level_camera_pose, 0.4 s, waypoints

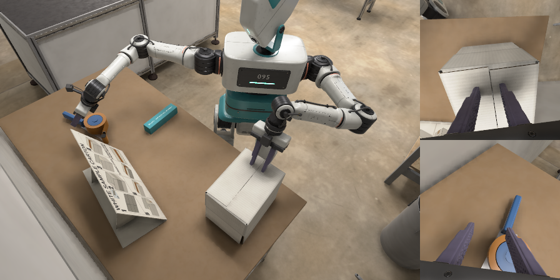R -589 948 880, -58 81 12, 19 -2 98, 64. L 208 865 580, -16 96 -21, 79 0 -61, 39. Base. Camera 1853, 2 78 63, 100 -3 0
R353737470442581512519498598064 L552716395484596479579500439039 B500500500

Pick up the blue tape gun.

R339743481445580525541500591064 L552718395484596479579500439039
